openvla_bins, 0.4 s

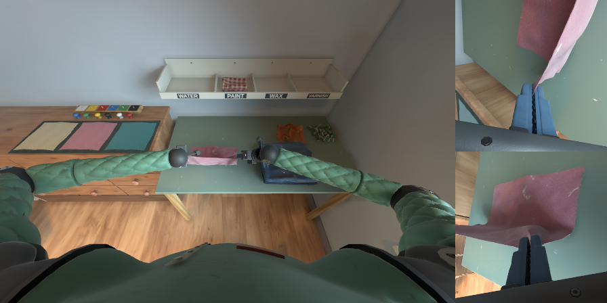R 70 25 869, -59 6 81, 81 4 59, 2. L -248 21 873, -14 -3 99, 0 100 3, 2. Base. Head 0 52. Camera 1622, 0 -61 -79

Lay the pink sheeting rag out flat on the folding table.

129 170 134 141 127 128 3 128 169 133 144 127 129 0 128 128 128 128 128
